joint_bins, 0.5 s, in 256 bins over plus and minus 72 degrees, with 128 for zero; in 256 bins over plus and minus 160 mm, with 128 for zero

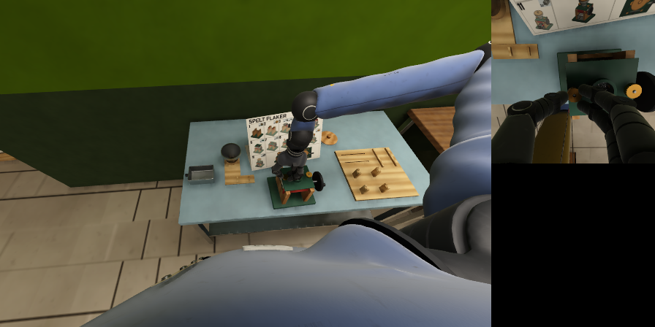R joints 86 55 -111 135 -74 -18 -91, 477 -276 179, -1 0 -100, -20 -98 0, 15, tips 0 -20 177, 15 18 179, -15 18 178. Torso joints 923. Base. Camera 125 -22 891, 53 -11 -84, -20 -98 0

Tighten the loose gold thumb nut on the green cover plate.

125 129 131 128 126 127 190 24 128 129 128 128 127 127 128 128 128 128 128 128 128
